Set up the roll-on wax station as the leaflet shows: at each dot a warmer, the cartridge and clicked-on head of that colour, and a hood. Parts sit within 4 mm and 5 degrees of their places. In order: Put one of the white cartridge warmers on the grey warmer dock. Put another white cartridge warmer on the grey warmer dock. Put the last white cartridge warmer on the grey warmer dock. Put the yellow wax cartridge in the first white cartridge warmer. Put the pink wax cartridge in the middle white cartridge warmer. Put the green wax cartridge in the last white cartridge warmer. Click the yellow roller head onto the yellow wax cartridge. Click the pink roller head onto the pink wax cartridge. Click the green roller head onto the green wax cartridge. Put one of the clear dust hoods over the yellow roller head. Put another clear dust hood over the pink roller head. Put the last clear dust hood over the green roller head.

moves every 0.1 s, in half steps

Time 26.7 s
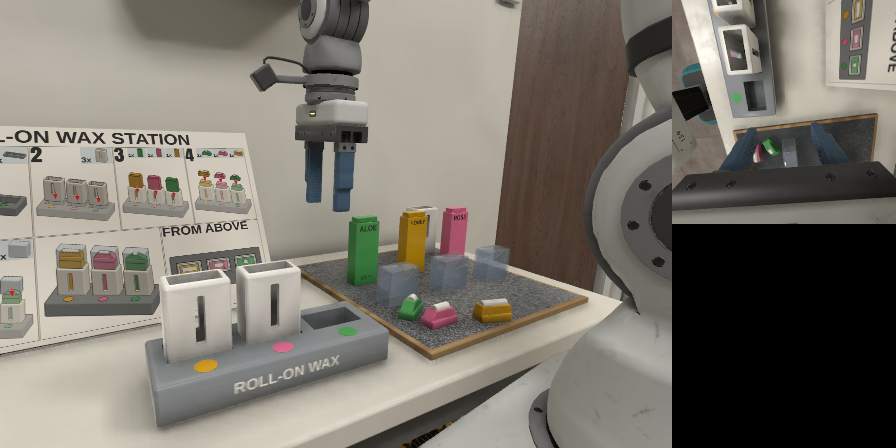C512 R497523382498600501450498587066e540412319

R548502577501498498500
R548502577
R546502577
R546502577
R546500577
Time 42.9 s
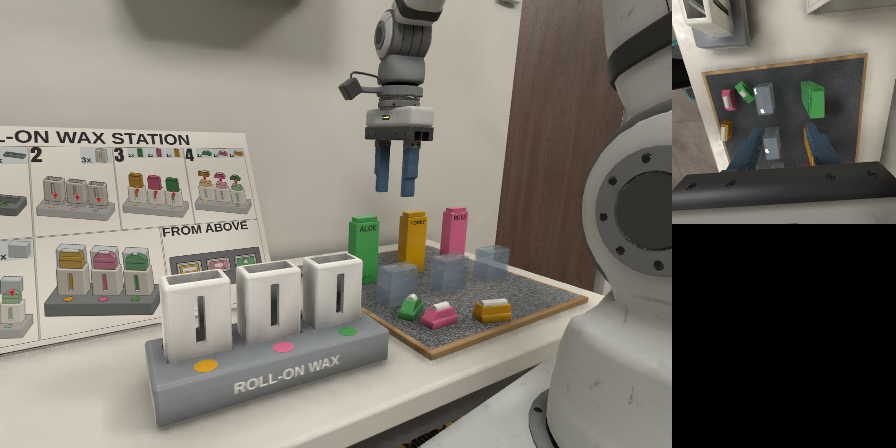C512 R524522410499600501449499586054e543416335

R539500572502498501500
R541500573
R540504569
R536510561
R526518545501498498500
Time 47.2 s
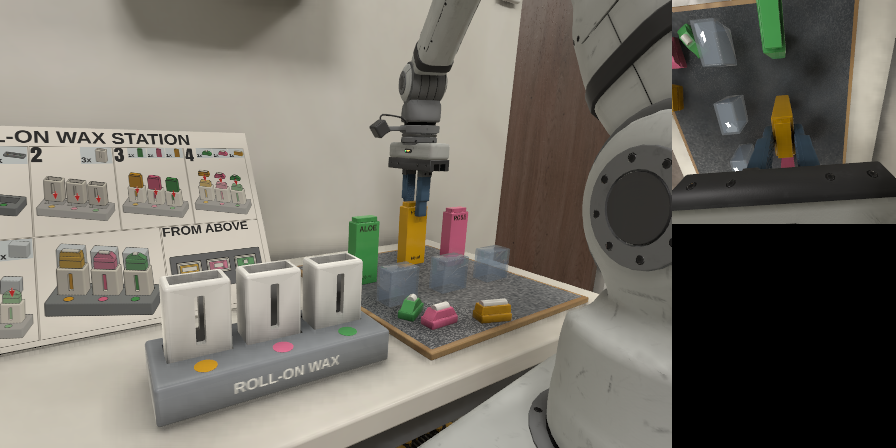C512 R536534434500600501447499585023e545426356

R499428498
R500418500
R497416497500502500500
R488418486
R477426472
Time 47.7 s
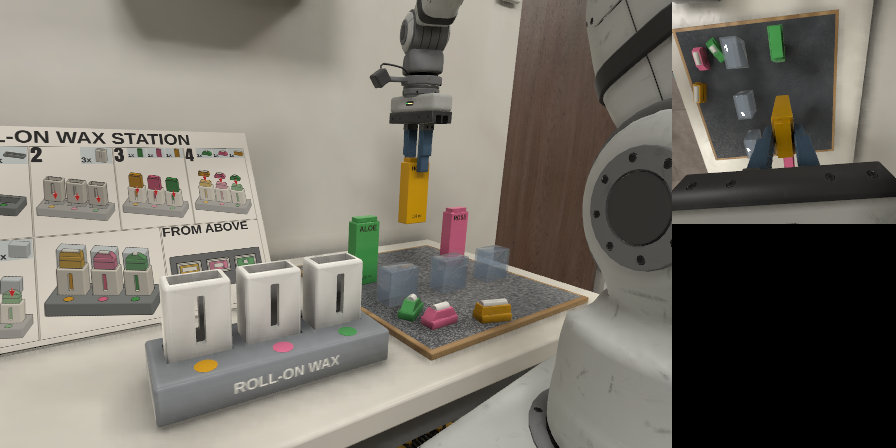C512 R535513432500600501448499585023e546421347

R461448455
R451470441
R444488431500502500500
R442496428
R444498429
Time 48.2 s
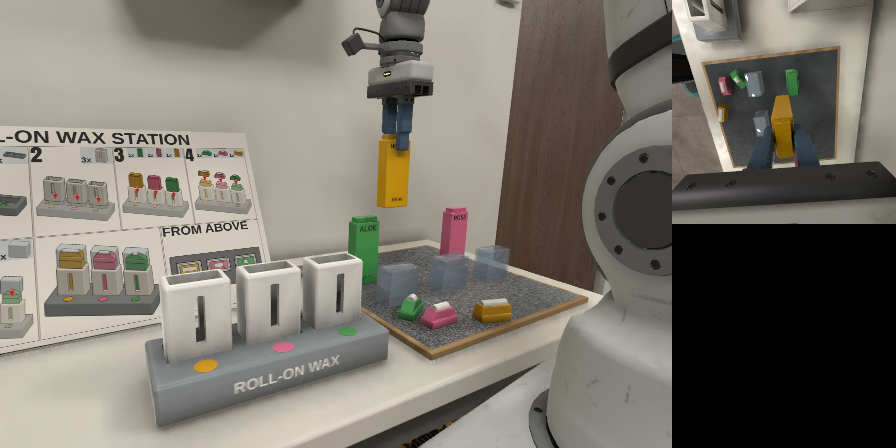C512 R522505416500600502449498586023e543415333

R444498429
R444498429498502501500
R442500430
R443500433
R444500431
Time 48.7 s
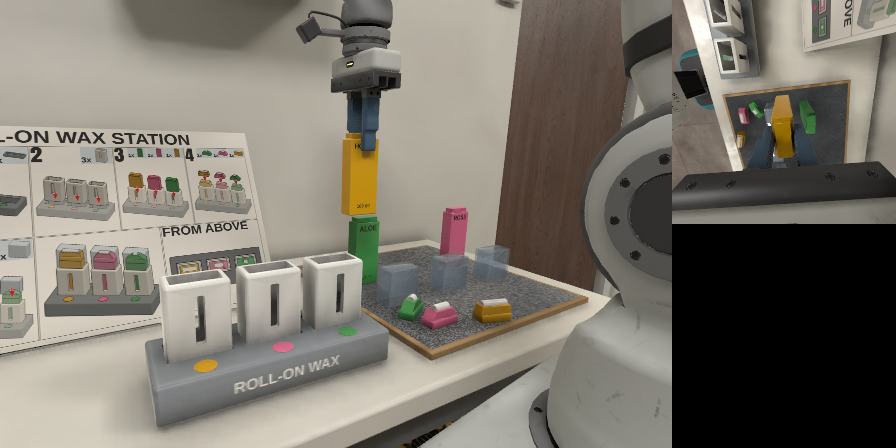C512 R507505397500600501449499586023e543412321

R444498431
R446498431500502500500
R448500432
R446500431
R444498431
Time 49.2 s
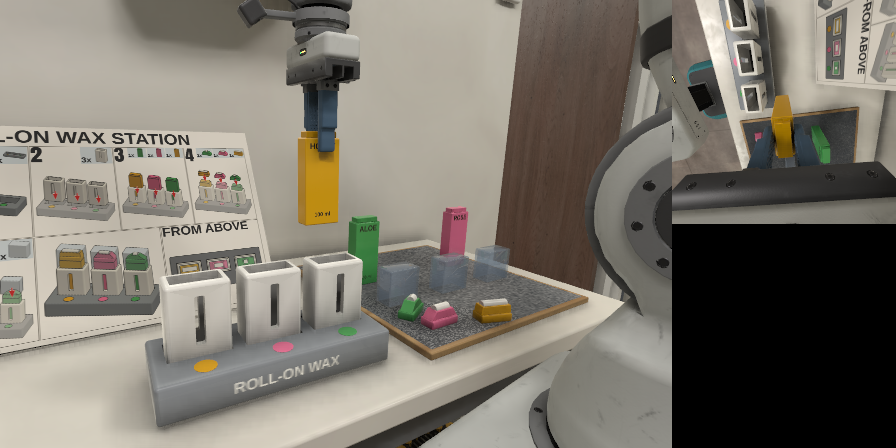C512 R492505379500600502450498587023e543411312

R444496431499502502500
R444496431
R444498431
R444498431
R444498431
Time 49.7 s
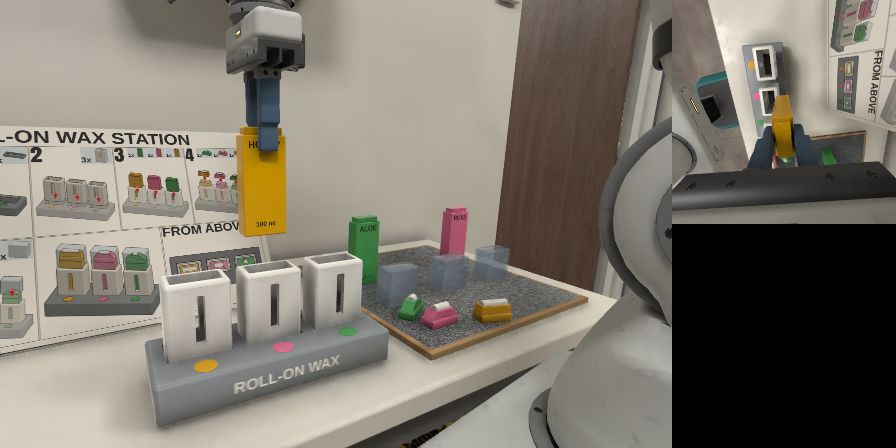C512 R477505360500600502451498587023e543411308

R446502436
R448506443
R458512454
R471518466
R485518481
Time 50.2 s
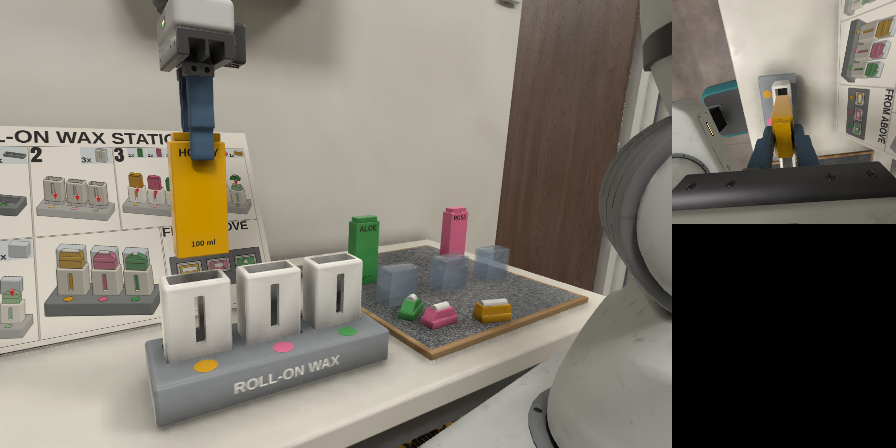C512 R465507346500600502451498587023e539411308

R494516494
hold
R500502500500502500500
hold
hold
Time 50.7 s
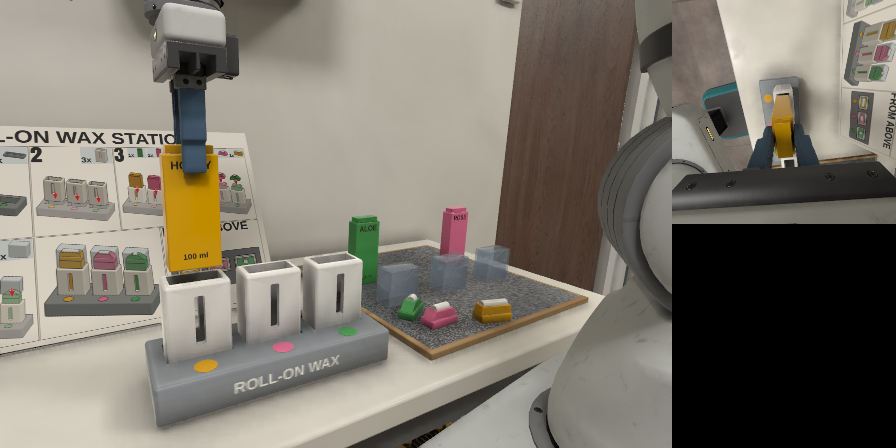C512 R464509345499600502452498588023e538411309

hold
R499504502500498500500
R499508502499498502500
R500510500
R500510500
R500510500
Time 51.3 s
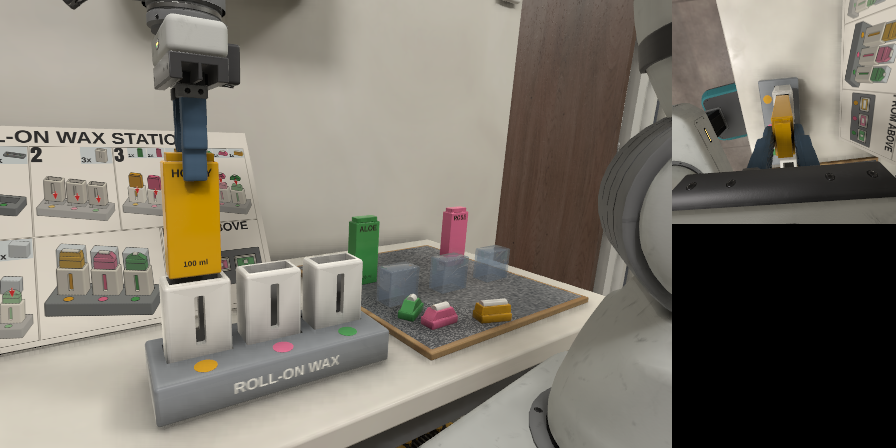C512 R464512345499600501451498587023e537411309

R500510500
R500510500
R500510500
R500510500
R500510500
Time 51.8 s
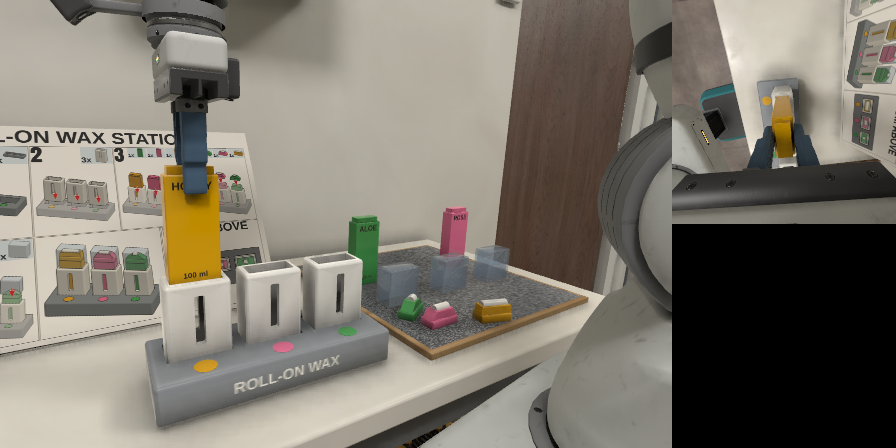C512 R464515345499600501451498587023e536412310

R500510500
R500512500
R500510500
R500510500
R501510498
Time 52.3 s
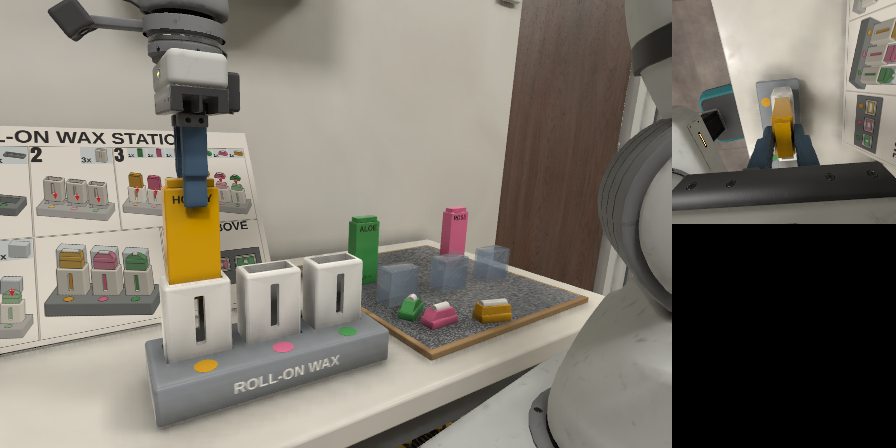C512 R464518345499600501451498587023e534412311

R501510498
R502510501
R502510501
R500510500
R500510500
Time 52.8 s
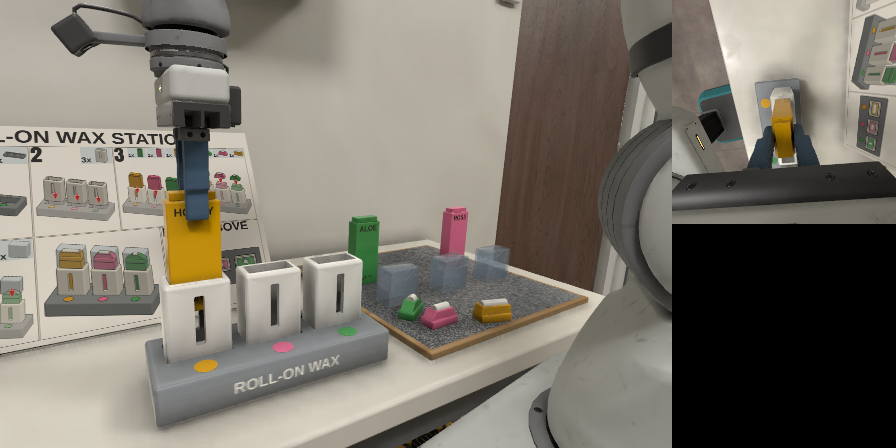C512 R464521345499600501451498587023e533412311

R500512500
R500512500
R500510500
R500510500
R500510500
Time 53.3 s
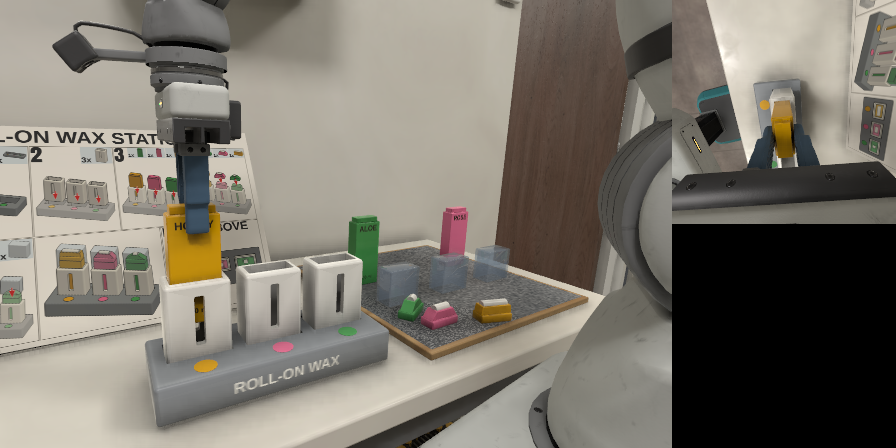C512 R464524345499600501451498587023e531413312

R500512500
R500512500
R500510500
R500510500
R501510498
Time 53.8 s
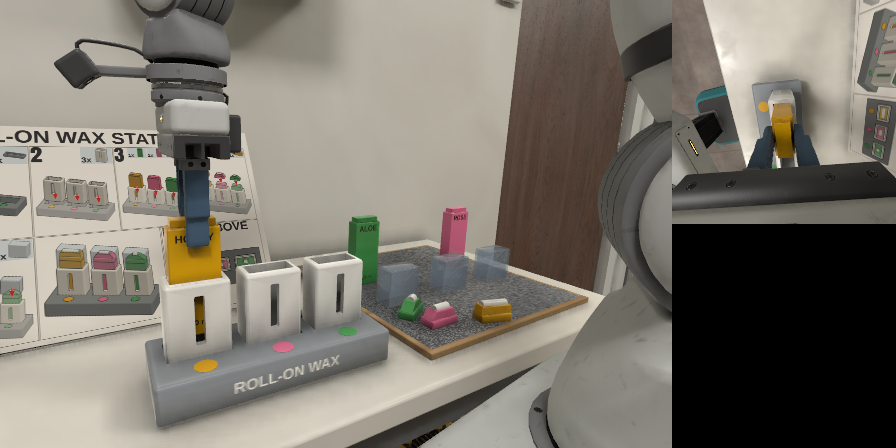C512 R464527345499600501451498587023e529413313

R500510500
R500510500
R500510500
R500510500
R500510500
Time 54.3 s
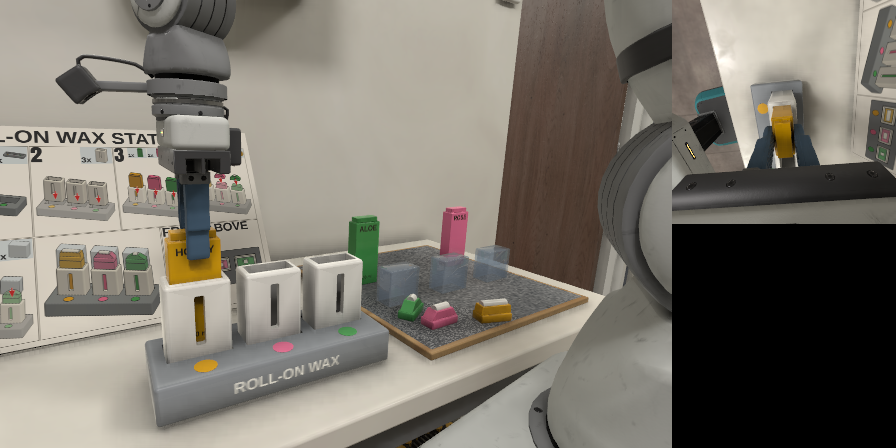C512 R464530345499600501451498587023e527414314

R502510501
R502510501
R502510501
R500510500
R500510500
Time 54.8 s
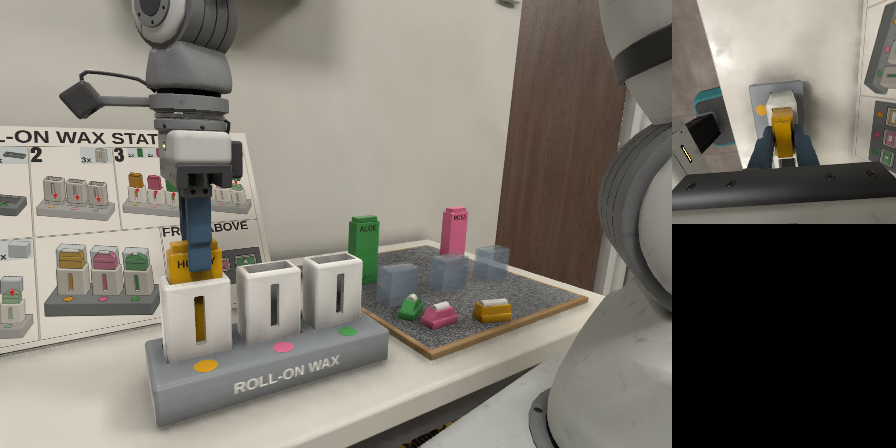C512 R464534345499600501451498587023e525414315

R501510498
R501508498
R500506500
R500506500
R500498500
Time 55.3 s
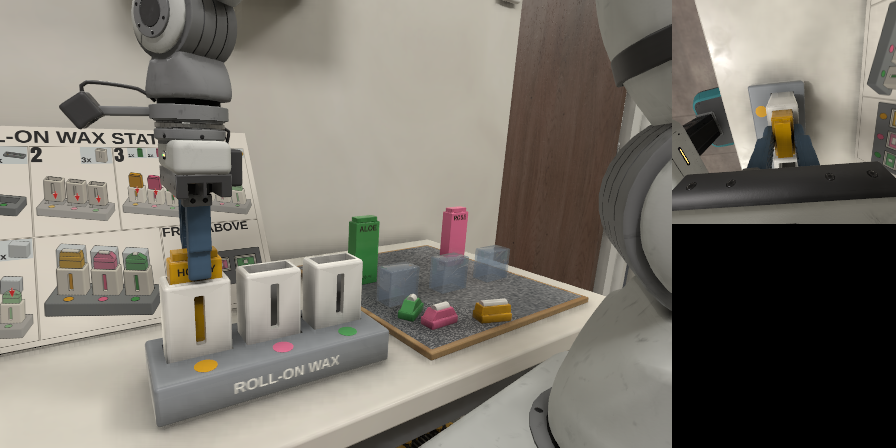C512 R464535345499600502451498587023e524415315

hold
hold
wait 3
R500500500500500500527
hold
hold
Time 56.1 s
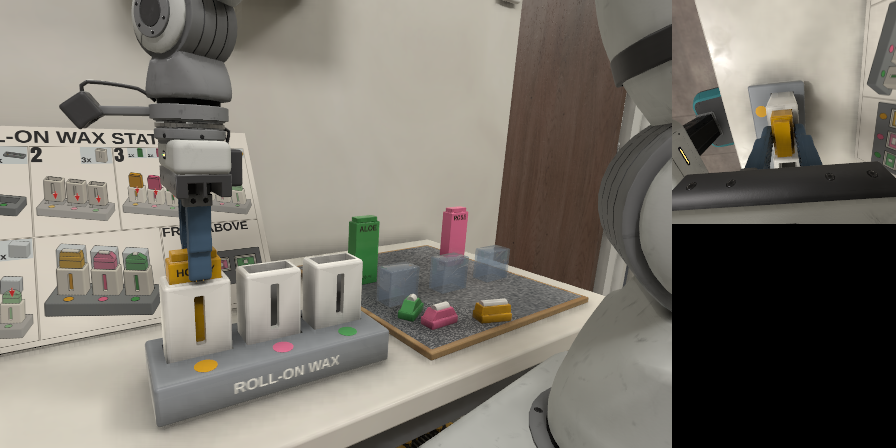C512 R464535345499600501451498587031e524415315

hold
hold
hold
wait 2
R500492500
R500482500
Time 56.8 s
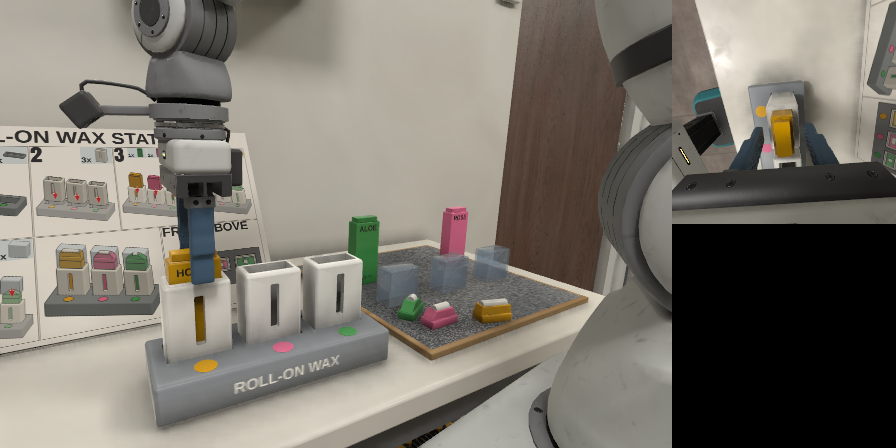C512 R464535345499600501451498587050e525415315

R500468500
R502456501
R510444507
R519440518500498500500
R538456539
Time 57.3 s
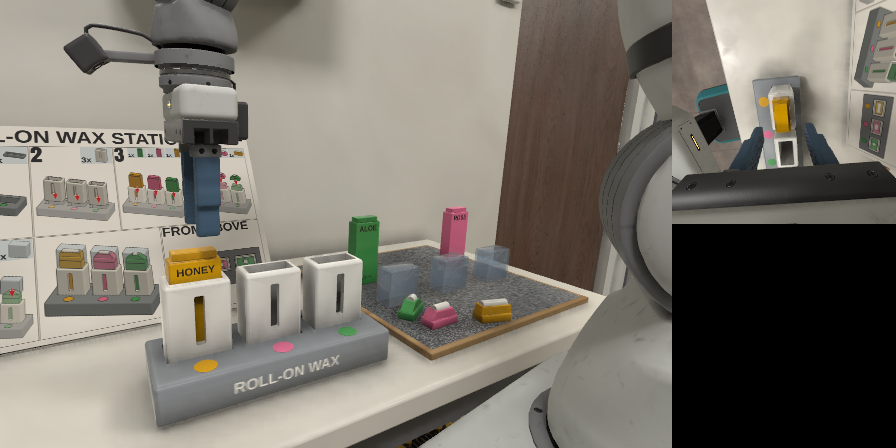C512 R466522347498600502451498587050e533412312

R553480558
R561494569
R560498571
R561500569
R561502567
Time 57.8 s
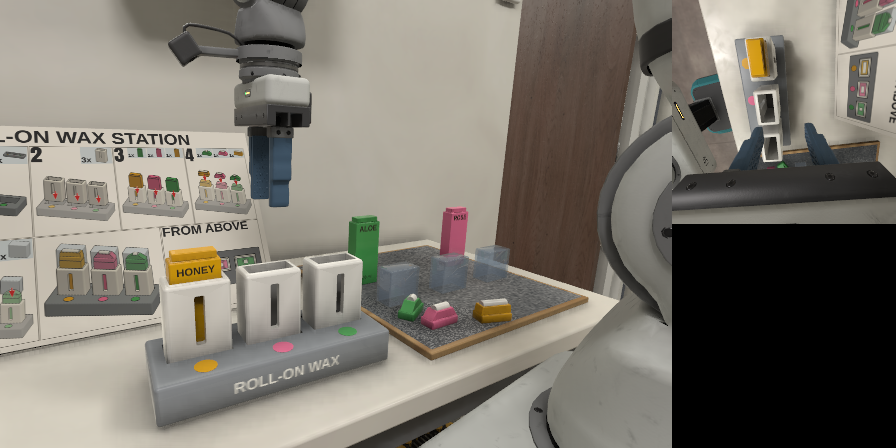C512 R481519364498600501450498587050e539411313

R564500565502498499500
R566500566
R565500568
R564500570
R564500570
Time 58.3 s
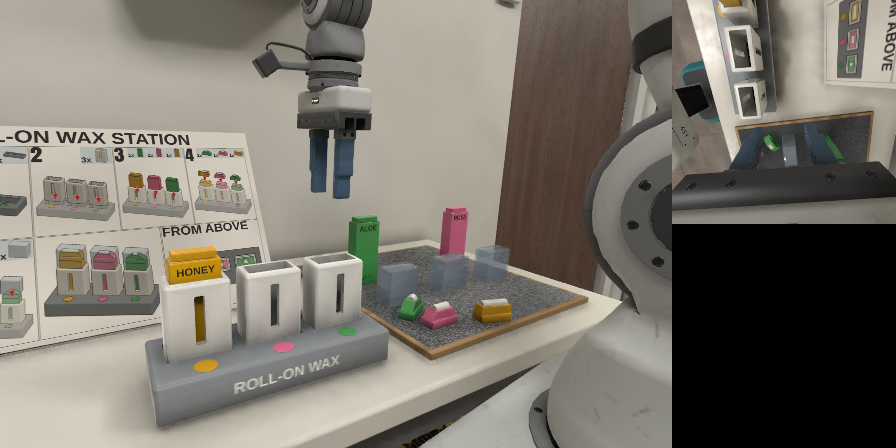C512 R499519382498600501450498586050e541412317

R564500570501498498500
R563502569
R563502569
R563500567
R563498567
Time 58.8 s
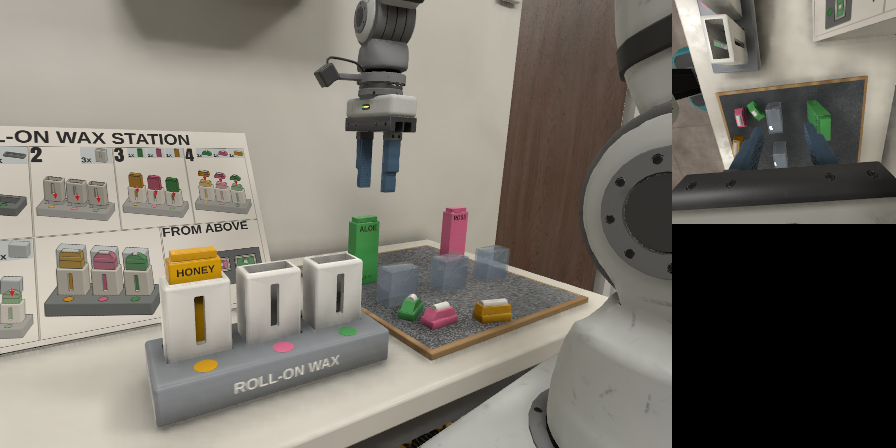C512 R516519400498600501449498586050e543413327

R561500569
R559502568
R561502569501498498500
R564500570
R567500568
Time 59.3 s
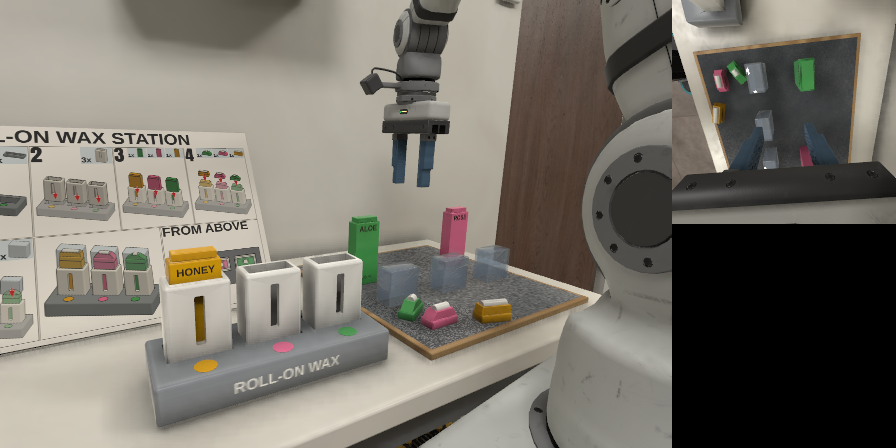C512 R532519419499600501448499585050e545417339

R568502567
R566500566
R564500565
R564500565
R564500565
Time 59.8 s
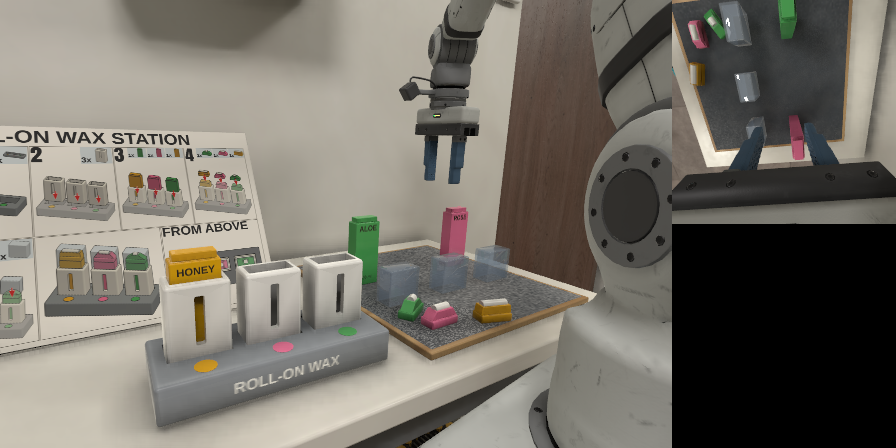C512 R550519437499600501448499585050e551424353

R557508561
R547518552501498498500
R531530535
R518536518
R506532506
